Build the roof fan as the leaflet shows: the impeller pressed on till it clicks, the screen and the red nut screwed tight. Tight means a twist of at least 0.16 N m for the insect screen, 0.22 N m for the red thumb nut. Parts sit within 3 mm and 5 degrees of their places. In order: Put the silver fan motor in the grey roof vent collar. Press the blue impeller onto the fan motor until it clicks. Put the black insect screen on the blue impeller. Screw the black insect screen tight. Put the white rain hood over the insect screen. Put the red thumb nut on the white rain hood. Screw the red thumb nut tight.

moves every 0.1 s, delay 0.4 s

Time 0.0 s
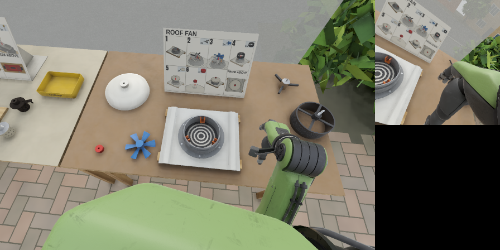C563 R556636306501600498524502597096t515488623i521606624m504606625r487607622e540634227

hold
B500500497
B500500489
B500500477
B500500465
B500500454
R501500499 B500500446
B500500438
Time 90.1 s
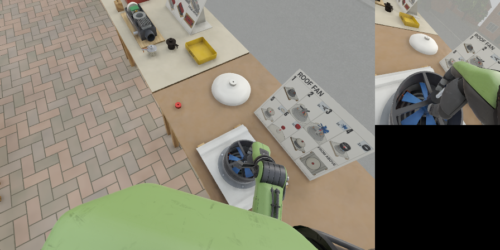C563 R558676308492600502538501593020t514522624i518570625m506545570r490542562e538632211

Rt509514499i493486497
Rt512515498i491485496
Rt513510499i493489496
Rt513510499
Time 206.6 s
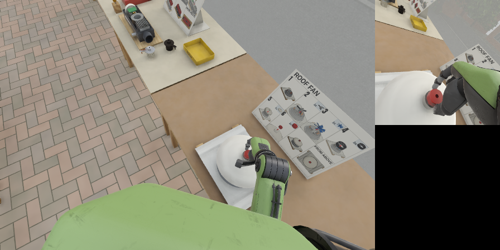C563 R557670308500600498525502597018t504525625i526571626m506545569r490542562e536632214

Rt505510500i496491499
Rt510512500i492488498
Rt512508500i493490498
hold
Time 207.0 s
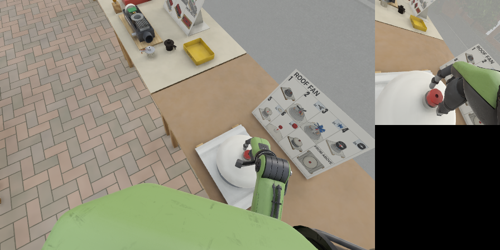C563 R557670308500600498525502597012t495529625i535567626m506545569r490542562e536632214

hold
hold
hold
hold
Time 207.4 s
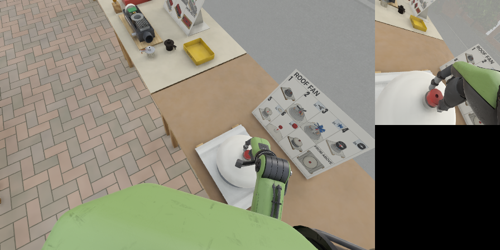C563 R557669308500600498525502597006t499533625i532563626m506545569r490542562e536632214

Ri494491497
hold
hold
Rt507512499i495488497
Rt504508499i498492498
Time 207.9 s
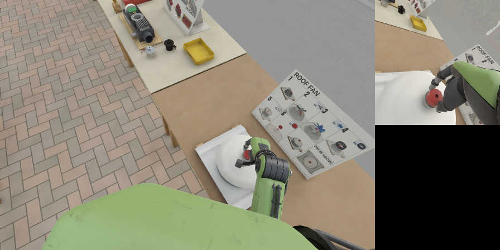C563 R557669308500600498524502597007t500532625i532563626m506545569r490542562e536632214

Rt498502499i502499499
Rt496498500i504502500
Rt499496500i501504500
Rt505493500i494507500
Rt513492500i487508500
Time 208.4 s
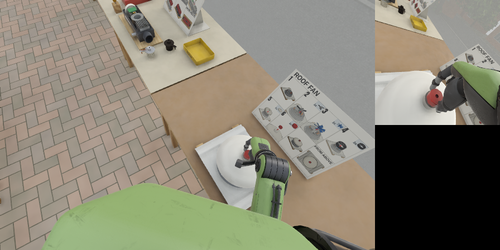C563 R557669308500600498525502597008t500531625i531564626m506545569r490542562e536632214

Rt516493500i484507500
Rt498501500i501499500
Rt502498500i497500500m500499503r500499502
Rt504497499i496500499m500499505r500498504
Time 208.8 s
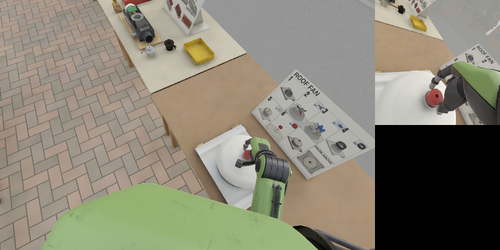C563 R557670308500600498525502597015t501527625i529570626m506545569r490542562e536632214

Rt509496499
Rt505501499i495501499
Rt502506500i498497500
Rt500505500
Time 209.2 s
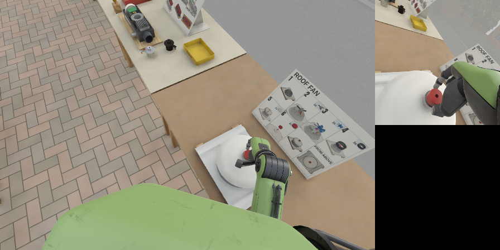C563 R557670308500600498525502597020t508523625i522573626m506544571r490542563e536632214

Rt500505500i500496500
Rt500499500i500495500
Rt500504499i500497499
Rt501508498i501493499m500500498r500500498
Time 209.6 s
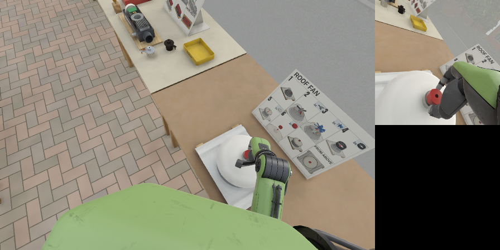C563 R557669308500600498525502597019t515524624i515573625m506544574r490540566e536632214

Rt501513497i501490498m500500497r500500497
Rm500500497
Ri501489498m500500497r500500497
Rm500500497r500500497
Rm500500497
Rm500500497r500500497
hold
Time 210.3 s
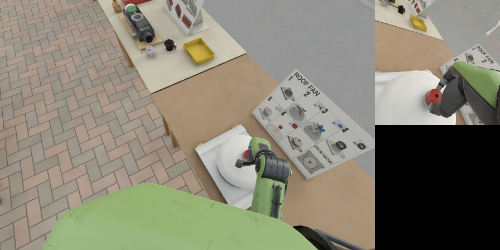C563 R557670308500600498525502597016t515526624i515571625m506544571r490540563e536632214

Rm500500497r500501497
hold
Rm500500497r500501498
hold
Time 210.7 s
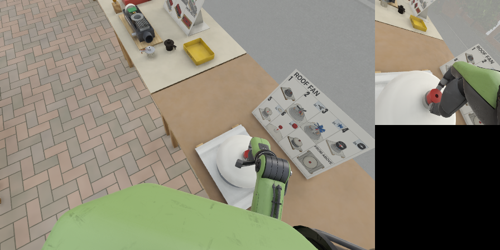C563 R557670308500600498525502597016t515526624i515571625m506544567r490540560e536632214

hold
Rm500501499r500501499
hold
hold
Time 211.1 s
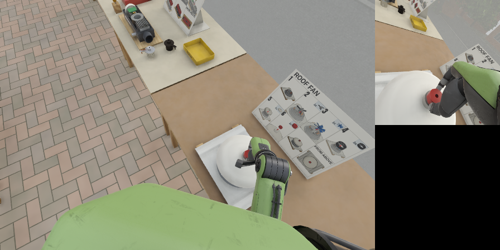C563 R557670308500600498525502597016t515526624i515571625m506544564r490542557e536632214

hold
Rt501510498i501490498m500500501r500500501
Rt500499500i500501500m500500502r500499502
Rt500495500i501505500m500500503
Rt494496500i505504500r500499502
Rt487500500i512500500m500500502r500500502
Rt482506500i516494500m500500502r500500502
Rt485509500i515492500r500500502
Rt494510500i507491500m500500502
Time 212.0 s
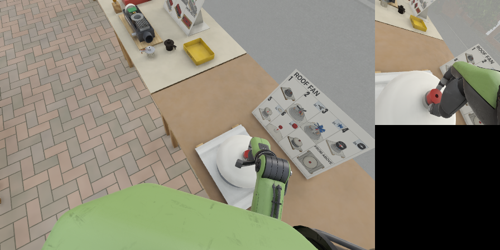C563 R557669308500600498525502597022t514523624i516574625m506545566r490542558e536632214

Rt503512500i498489499r500500501
Rt510514499i493487497r500500501
Rt511509500i493490497
Rt511507499i494491497
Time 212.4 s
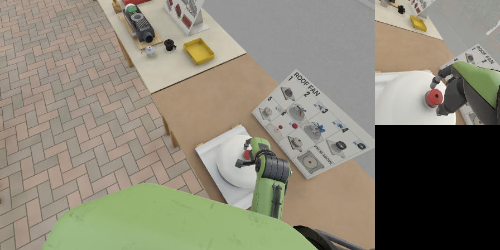C563 R557669308500600498525502597011t495529625i534567625m506545568r490541560e536632214

Rt512506499i493492497m500500501
Rt512507498i492492497
Rt513508498i492492497r500500501
Rt514509497i492491497
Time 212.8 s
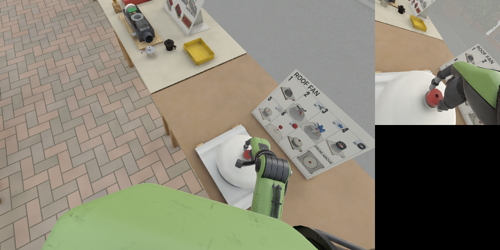C563 R557670308500600498525502597006t499533625i531564625m506545569r490541561e536632214

Rt514510497i492490497
Rt513512497i492489497
Rt512513496
Rt506500500i497501500
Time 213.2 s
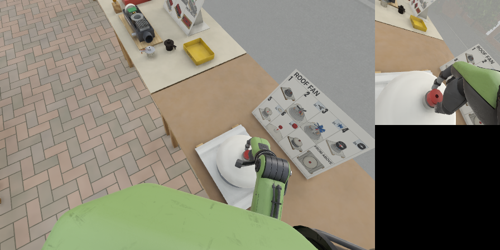C563 R557670308500600498524502597013t505528625i524568626m506545569r490541562e536632214

Rt504498499i499503500
Rt502496500i499505500
Rt498497499i501504499
Rt490499500i509501500
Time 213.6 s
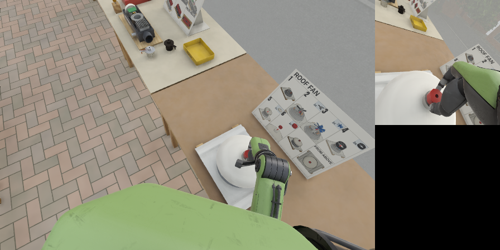C563 R557670308500600498524502597017t515526625i515570626m506545569r490541562e536632214

Rt482504500i516496500
Rt481508500i518492500
Rt488510500i511491500
Rt499511500i502490499
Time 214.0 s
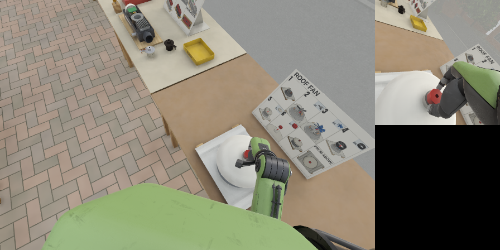C563 R557670308500600498525502597023t514522624i517575625m506545569r490541562e536632214

Rt508513499i495487498
Rt510513499i492487497
Rt511508500i493491498
Rt511507499i493492497
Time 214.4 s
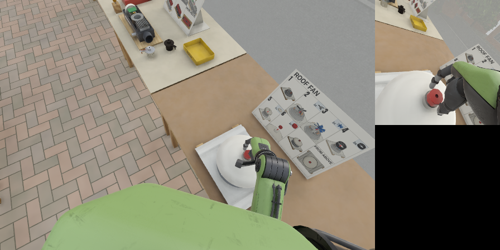C563 R557669308500600498525502597009t496531624i534565625m506545569r490541562e536632214

R500500500t512507499i493492497
Rt513508498i492492497
Rt514508497i492492496
Rt514510497i491491497
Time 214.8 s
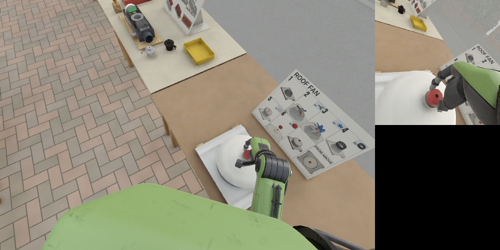C563 R557669308500600498525502597007t499533625i530564626m506545569r490541562e536632214

Rt513511496i492489496
Rt512513496i494488497
Rt510514496
Rt504499499i498502500
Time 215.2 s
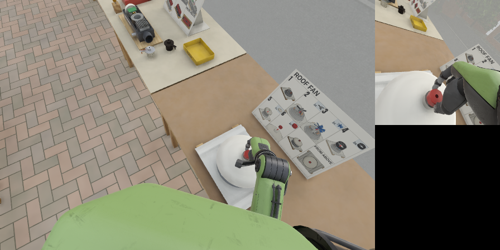C563 R557670308500600498524502597014t507528625i522569625m506545569r490541562e536632214

Rt502496499i499505500
Rt500496500
Rt493497500i506503500
Rt485502500i514498500
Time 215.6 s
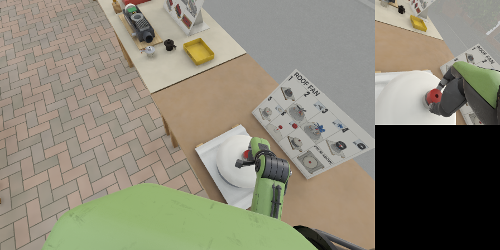C563 R557670308500600498524502597017t516526624i514571625m506545569r490541562e536632214

Rt481507500i519493500
Rt485510500i514491500
Rt495510500i506490499
Rt505512499i497488498
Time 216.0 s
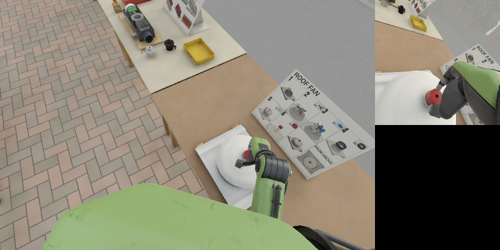C563 R557670308500600498525502597022t510522624i520575625m506545569r490541562e536632214

Rt510513499i493487497
Rt511508500i493491498
Rt511507500
Rt512507499i493492497
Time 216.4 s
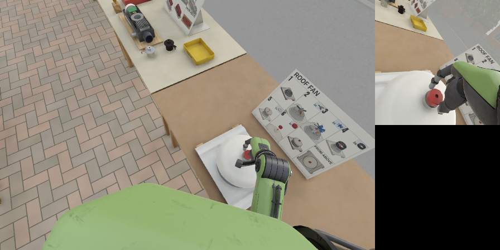C563 R557670308500600498525502597008t496532624i534565625m506545569r490541562e536632214

Rt512507498i492492497
Rt513508498i491492497
Rt514509497i491491497
Rt514511497i492490497
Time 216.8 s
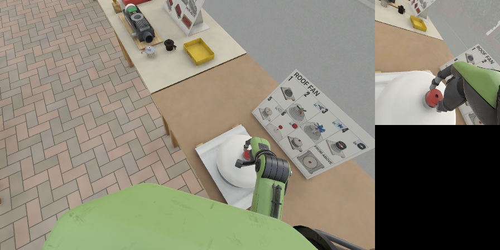C563 R557669309500600498524502597008t500532625i530564625m506545569r490541562e536632214

Rt512512496i493489497
Rt511513496
Rt505500499i497501500
Rt503497500i499504500
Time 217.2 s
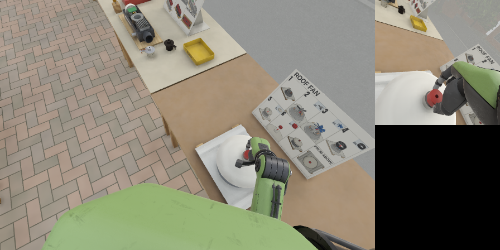C563 R557670309500600498524502597015t509527625i520569626m506545569r490541562e536632214

Rt501496500i499505500
Rt496497500i503504500
Rt488500500i511500500
Rt481505500i517495500
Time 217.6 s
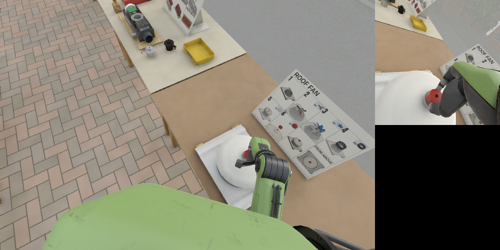C563 R557670308500600498524502597019t516525624i514572626m506545569r490541562e536632214

Rt482509500i517491500
Rt490510499i509491499
Rt501512500i500489499
Rt509513499i494487497
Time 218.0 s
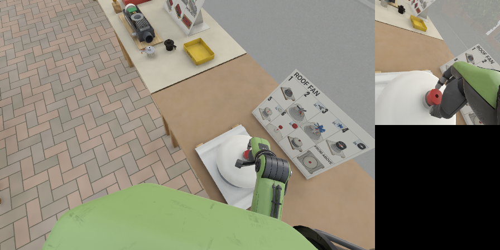C563 R557670308500600498525502597021t506523625i525574626m506545569r490541562e536632214

Rt510512499i493488497
R500501500t511507500i493491498
Rt512506499i493492497
Rt513506499i492492497
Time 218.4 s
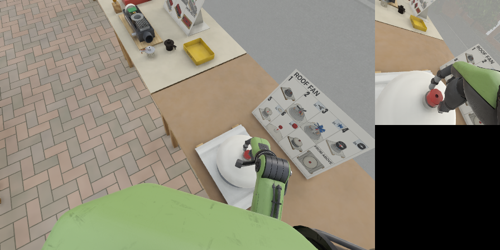C563 R557670308500600498525502597005t497534624i533563625m506545569r490541562e536632214

Rt513507498i492492497
Rt514508498i491492497
Rt514510497i491491497
Rt513512497i492490497
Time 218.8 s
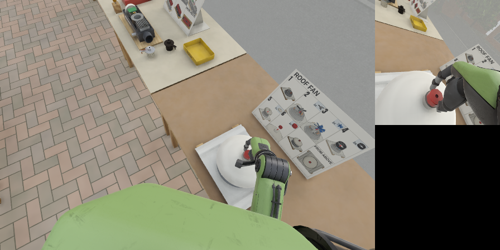C563 R557670309500600498524502597009t501531624i529565625m506545569r490541562e536632214

Rt512513496i495488497
hold
Rt504498499i499503500
Rt502495500i499505500
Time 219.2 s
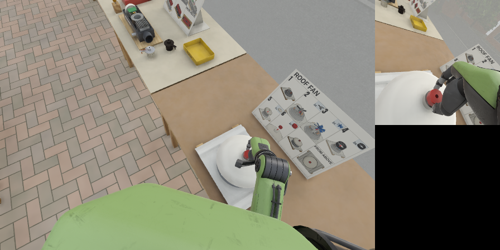C563 R557670309500600498524502597016t511527625i518570626m506545569r490541562e536632214

Rt499496500i500505500
Rt491498500i507502500
Rt484503500i515497500
Rt481508500i519492500
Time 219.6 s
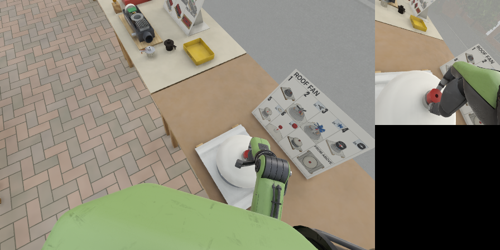C563 R557670308500600498524502597019t517524624i514573625m506545569r490541562e536632214

Rt487510500i513491500
Rt497511499i504490499
Rt506513499i495488498
Rt510513499i492487497
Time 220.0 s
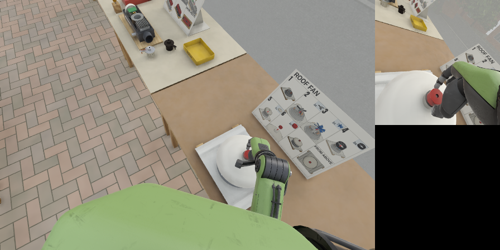C563 R557670308500600498525502597019t501525625i528572626m506545569r490541562e536632214

Rt511507500i493491498
Rt512506500
Rt512507499i493492497
Rt513508498i493492496
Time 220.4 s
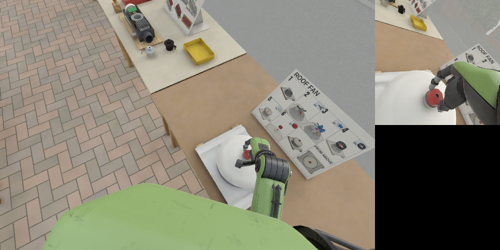C563 R557670308500600498525502597004t498534624i532563625m506545569r490541562e536632214

Rt513508497i491492496
Rt514509497i492491497
Rt514511497i492490497
Rt513512496i494488497
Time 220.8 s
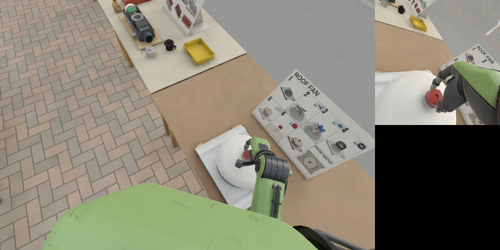C563 R557670308500600498524502597010t502531625i528566626m506545569r490541562e536632214

Ri496488497
Rt505499499i497502500
Rt503496500i499504500
Rt501496500i499505500
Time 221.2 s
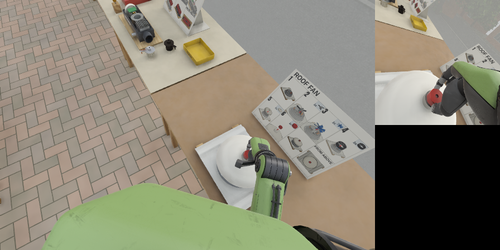C563 R557670308500600498524502597016t512526625i517570625m506545569r490541562e536632214

Rt494497500i504503500
Rt486501500i512499500
Rt481506500i518494500
Rt483509500i516491500
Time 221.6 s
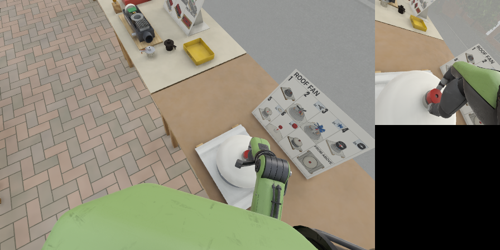C563 R557670308500600498525502597021t517523624i514574625m506545569r490541562e536632214

Rt492510500i507491500
Rt503512500i498489499
Rt510514499i493487497
Rt512509500
